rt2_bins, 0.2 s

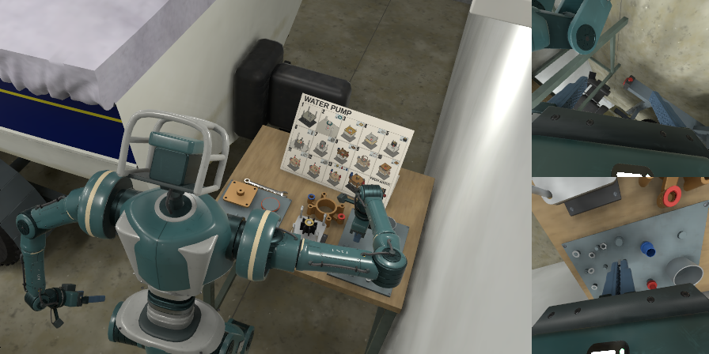R 380 -463 884, 0 0 -100, 99 -14 0, 4. L 82 390 557, 61 -46 -64, 18 87 -46, 110. Base. Camera -761 -391 2283, 67 15 -72, 27 -96 6

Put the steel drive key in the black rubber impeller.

0 126 157 144 128 127 129 255 128 128 128 128 128 128 0 128 128 128
